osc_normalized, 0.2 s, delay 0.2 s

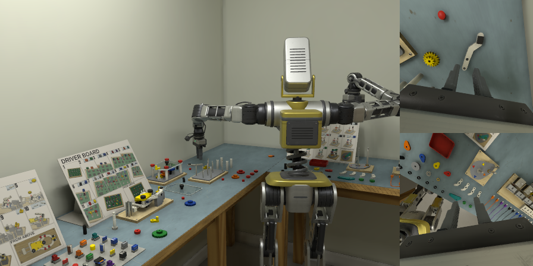R 353 -352 321, 0 0 -100, 38 -92 0, 33. L 468 519 52, 1 -1 -100, 89 45 0, 29. Base. Camera -1736 277 629, 98 10 -19, 10 -99 -2

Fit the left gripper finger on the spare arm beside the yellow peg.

[0.000, 0.000, 0.000, 0.000, 0.000, 0.000, 0.40, 0.002, -0.001, -0.002, 0.004, 0.005, -0.005, 0.47, 0.000, 0.000, 0.000]
